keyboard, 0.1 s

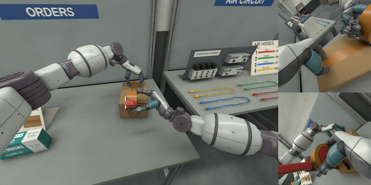R -21 377 424, -100 0 -2, -2 -20 98, 106, tips 21 -10 153, 29 120 156, 5 113 155. L -33 422 637, 0 100 0, -100 0 1, 41, tips 21 -27 153, 30 -88 155, 6 -89 154. Base. Head 0 38. Camera 567, 0 61 79, 100 0 0

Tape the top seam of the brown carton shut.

R> w1 x15 L> z4 index -1 -1 0
